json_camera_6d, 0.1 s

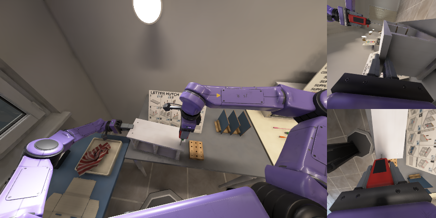R 94 101 499, -2 66 75, 12 -74 66, 46. L -201 118 691, 100 6 -3, -1 67 75, 16. Base. Head -10 48. Camera 761, 0 -67 -74
{"right": {"position": [0.094, 0.101, 0.499], "rotation": [-0.992, -0.106, 0.066, 0.123, -0.740, 0.661], "gripper": 0.046}, "left": {"position": [-0.201, 0.118, 0.691], "rotation": [-0.065, 0.743, -0.666, -0.012, 0.667, 0.745], "gripper": 0.016}, "base": [0.000, 0.000, 0.000], "head": [-0.176, 0.839]}

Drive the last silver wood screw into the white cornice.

{"right": {"position": [0.095, 0.106, 0.506], "rotation": [-0.990, -0.116, 0.077, 0.138, -0.734, 0.665], "gripper": 0.036}, "left": {"position": [-0.201, 0.117, 0.689], "rotation": [-0.067, 0.741, -0.668, 0.002, 0.669, 0.743], "gripper": 0.000}, "base": [0.000, 0.000, 0.000], "head": [-0.175, 0.839]}
